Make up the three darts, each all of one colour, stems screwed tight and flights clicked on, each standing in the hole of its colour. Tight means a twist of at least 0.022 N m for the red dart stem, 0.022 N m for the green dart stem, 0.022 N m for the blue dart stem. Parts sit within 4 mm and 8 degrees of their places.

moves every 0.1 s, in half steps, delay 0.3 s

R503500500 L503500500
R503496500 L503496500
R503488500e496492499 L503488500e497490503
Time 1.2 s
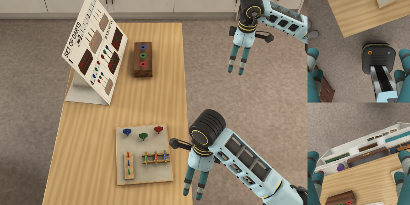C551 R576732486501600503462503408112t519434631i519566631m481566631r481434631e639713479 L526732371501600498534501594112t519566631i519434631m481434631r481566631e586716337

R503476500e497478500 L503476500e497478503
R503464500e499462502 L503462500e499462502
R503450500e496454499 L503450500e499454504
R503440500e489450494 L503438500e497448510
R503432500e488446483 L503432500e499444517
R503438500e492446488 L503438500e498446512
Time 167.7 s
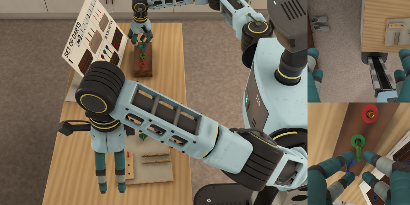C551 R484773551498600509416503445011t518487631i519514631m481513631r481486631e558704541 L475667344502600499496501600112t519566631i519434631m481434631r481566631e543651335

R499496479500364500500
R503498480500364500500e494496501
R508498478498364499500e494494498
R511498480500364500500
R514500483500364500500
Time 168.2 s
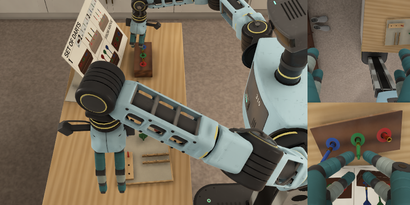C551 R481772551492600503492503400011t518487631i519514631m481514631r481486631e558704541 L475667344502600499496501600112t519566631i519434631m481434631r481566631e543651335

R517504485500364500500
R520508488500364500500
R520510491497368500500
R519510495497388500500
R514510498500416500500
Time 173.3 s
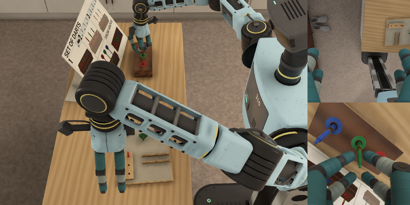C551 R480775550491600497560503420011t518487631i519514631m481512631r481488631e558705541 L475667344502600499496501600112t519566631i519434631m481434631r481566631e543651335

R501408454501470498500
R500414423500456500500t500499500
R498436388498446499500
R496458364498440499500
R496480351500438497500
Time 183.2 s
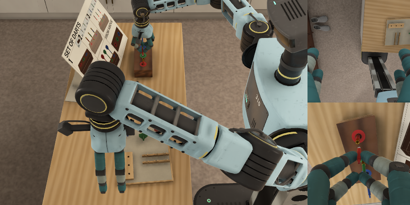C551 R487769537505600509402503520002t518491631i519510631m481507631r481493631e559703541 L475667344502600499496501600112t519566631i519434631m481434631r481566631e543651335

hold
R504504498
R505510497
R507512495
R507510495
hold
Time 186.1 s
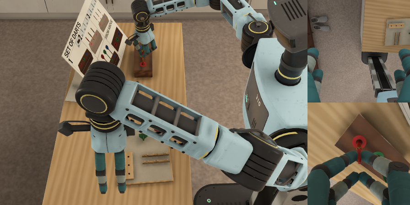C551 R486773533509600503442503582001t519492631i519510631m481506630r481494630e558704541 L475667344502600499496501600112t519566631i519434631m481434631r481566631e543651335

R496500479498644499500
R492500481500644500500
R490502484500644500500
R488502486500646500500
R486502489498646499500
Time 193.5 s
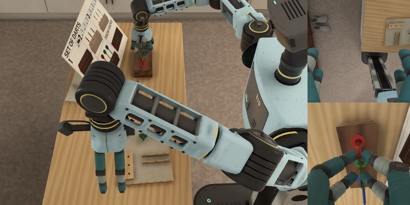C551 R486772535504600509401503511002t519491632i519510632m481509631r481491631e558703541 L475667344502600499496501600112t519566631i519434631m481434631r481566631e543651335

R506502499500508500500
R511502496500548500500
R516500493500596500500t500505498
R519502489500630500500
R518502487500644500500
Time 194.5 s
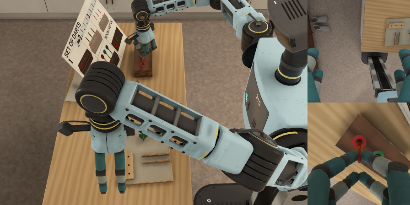C551 R486773533509600502445503584001t518492631i519509632m481506630r481494630e558703541 L475667344502600499496501600112t519566631i519434631m481434631r481566631e543651335

R495500478498646499500e497494500
R491500480498646499500
R488500483500646500500
R484500487500646500500
R483502492500648500500
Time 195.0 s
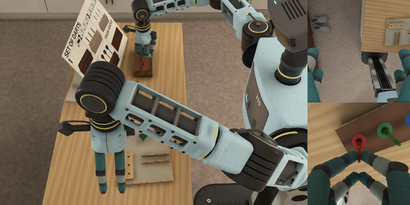C551 R483773531505600492559503581001t519492631i519509632m481506630r481494630e559703541 L475667344502600499496501600112t519566631i519434631m481434631r481566631e543651335

R480502497500648500500
R480500502500646500500
R482500506500646500500
R484500510499646502500
R487500513499646502500
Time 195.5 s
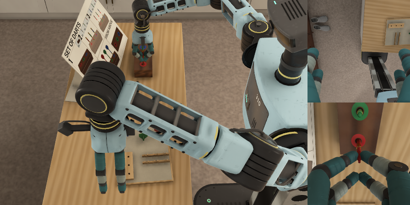C551 R480773533496600491600503494001t519492631i519509632m481506630r481494630e559703541 L475667344502600499496501600112t519566631i519434631m481434631r481566631e543651335

R490500515499646502500
R495500519500646500500e496496499
R498500519500646500500e494494501
R502500520500646500500e493494499
R506500518500646500500
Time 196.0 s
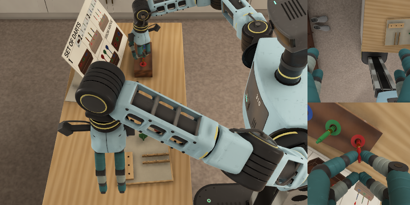C551 R481773537490600500530503405001t518492631i519509632m481506630r481494630e559703541 L475667344502600499496501600112t519566631i519434631m481434631r481566631e543651335

R511500519500646500500
R513500516502638501500
R512500510502598501500
R507500503502552501500
hold
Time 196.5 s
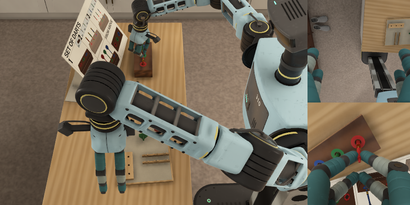C551 R484773538495600507437503422001t518492631i519509632m481506630r481494630e559703541 L475667344502600499496501600112t519566631i519434631m481434631r481566631e543651335

hold
hold
Rt500504499i500493498m500497499r500503499
Rt500501499i500498499m500499499r500501499
Rt500499500i500501500m500501500r500499500
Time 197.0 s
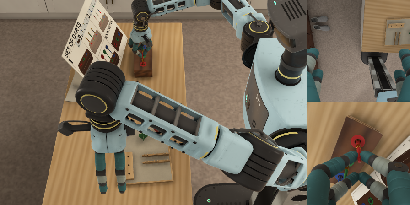C551 R485773537498600509410503457001t518492631i519510632m481506630r481493630e559703541 L475667344502600499496501600112t519566631i519434631m481434631r481566631e543651335

Rt500497500i500503500m500503500r500497500
R503500500t500495500i500505500m500505500r500495500
Rt500494499i500505499m500505500r500495500
Rt500497500i500502500m500504501
Ri500500499r500497500
R500498497500492500500m500502501r500498501
R495494493500452500500
R490490487500408500500m500501500
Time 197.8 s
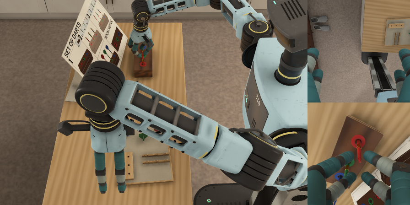C551 R485773537498600510410503456013t518486631i519515631m481512631r481488630e559703541 L475667344502600499496501600112t519566631i519434631m481434631r481566631e543651335

R488488483500374500500
R491488480500362500500
R496492479500358500500
R499496479500358500500
R505498478502358501500
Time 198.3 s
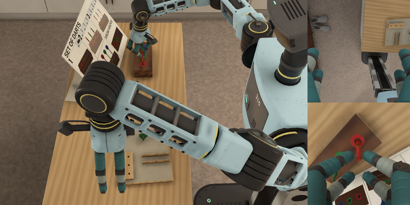C551 R484772537495600508437503422012t518486631i519514631m481514631r481486631e559703541 L475667344502600499496501600112t519566631i519434631m481434631r481566631e543651335

R508498478502358501500e496494502
R513498480502358501500
R514498483500360500500
R518498487500360500500
R522498489500358500500
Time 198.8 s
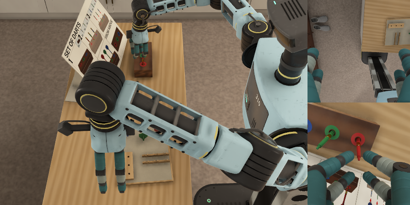C551 R480771536491600499547503412012t518486631i519514631m481514631r481486631e559703541 L475667344502600499496501600112t519566631i519434631m481434631r481566631e543651335

R522498495500358500500
R522498498500358500500
R522498502500358500500
R521498506500358500500
R520500511500358500500
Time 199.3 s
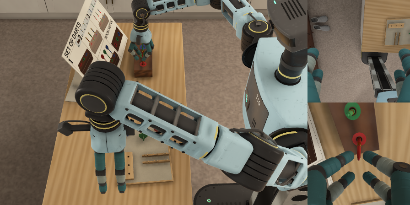C551 R480771533496600491599503488012t518486631i519514631m481514631r481486631e559703541 L475667344502600499496501600112t519566631i519434631m481434631r481566631e543651334

R517498514500360500500
R512498517500360500500e494496501
R508498519500358500500e496494499
R502498520500358500500e494494498
R499498517502358501500
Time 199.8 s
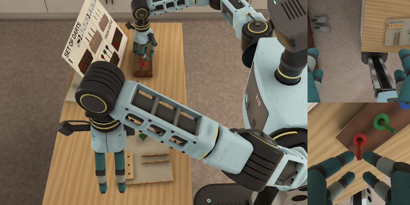C551 R482771531506600492559503581012t518486631i519514631m481514631r481486631e558703541 L475667344502600499496501600112t519566631i519434631m481434631r481566631e543651334

R495500516502360501500
R492500514502358501500
R489502514500358500500
R486502512500362500500
R487502507501386498500
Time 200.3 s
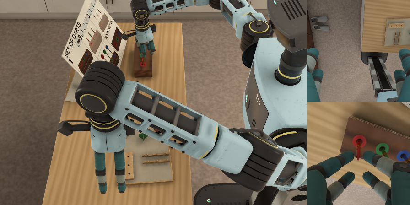C551 R486771532509600502449503586012t518486631i519514631m481514631r481486631e558703541 L475667344502600499496501600112t519566631i519434631m481434631r481566631e543651334

R490502502502414501500
R496500499502450501500
R500498497500476500500
R501498498
hold
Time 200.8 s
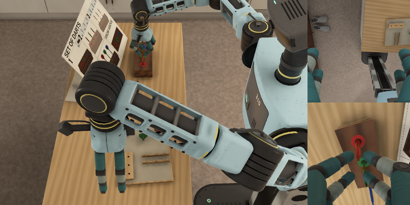C551 R486772535505600508402503520012t518486631i519514631m481514631r481486631e558703541 L475667344502600499496501600112t519566631i519434631m481434631r481566631e543651334

hold
Rt500505500i500496501m500495500r500506500
hold
Rt500506500i500495500m500495500r500506500
Rt500506500i500494500m500495500r500506500
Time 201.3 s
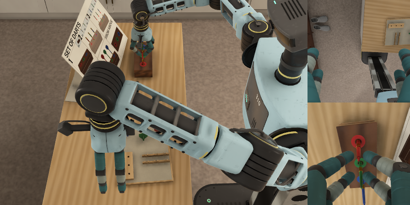C551 R486772536504600509401503510012t518486631i519514631m481514631r481486631e558703541 L475667344502600499496501600112t519566631i519434631m481434631r481566631e543651334

Rt500501500i500499500m500495500
R503498500t500503498i500495497m500496498r500504498
R504500501t500505498i500491496m500494497r500506497
R504502501t500505498
R504502501500508500500t500506498m500494497r500506497
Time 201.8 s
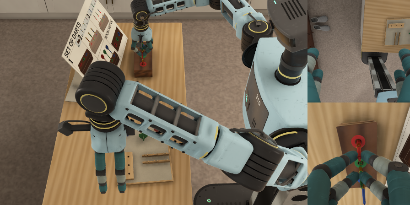C551 R486772536504600509401503510003t518491632i519511632m481507632r481493632e558703541 L475667344502600499496501600112t519566631i519434631m481434631r481566631e543651334

R510502498500548500500
R515502494500596500500r500506497
R519502489500630500500
R518500487500644500500
R517500483500646500500e497496500
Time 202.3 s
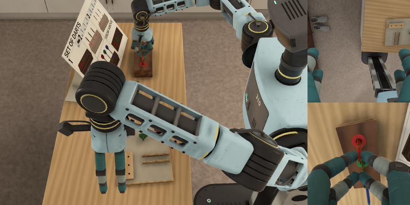C551 R486773535505600508403503525001t518492631i519510631m481507631r481494631e558703541 L475667344502600499496501600112t519566631i519434631m481434631r481566631e543651334

R515500481500648500500e496494502
R509500479500648500500
R505500478500648500500
R500500477500646500500
R495502478500646500500
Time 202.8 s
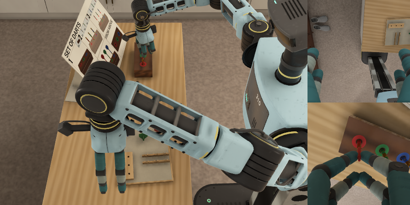C551 R485773532509600498486503599001t518492631i519509631m481507631r481494631e558703541 L475667344502600499496501600112t519566631i519434631m481434631r481566631e543651335

R489500481500646500500
R487500484500646500500
R483500489498646499500
R483502492497646500500
R480500497499646502500
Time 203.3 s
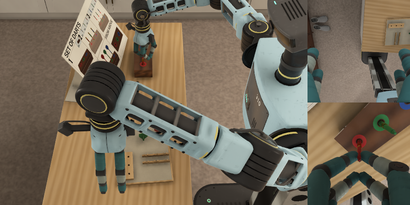C551 R482773531503600492575503566001t518492631i519510631m481507631r481494631e559703541 L475667344502600499496501600112t519566631i519434631m481434631r481566631e543651335

R482500501500646500500
R482500506500646500500e496494502
R484500510500646500500
R486500514499646502500
R490502515499646502500
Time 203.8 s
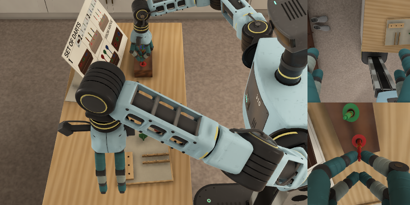C551 R480773534494600493593503464001t518492631i519509631m481507631r481494631e559704541 L475667344502600499496501600112t519566631i519434631m481434631r481566631e543651335

R493502518499648502500
R499500520500648500500
R502500520500646500500
R506502518500646500500
R510502516502646501500
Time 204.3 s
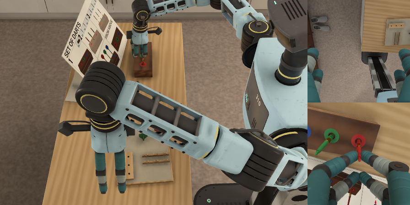C551 R481773537491600502509503400001t518493631i519509631m481507631r481494631e559703541 L475667344502600499496501600112t519566631i519434631m481434631r481566631e543651335

R514500514502638501500
R511500509502598501500
hold
R503502500500516500500
hold
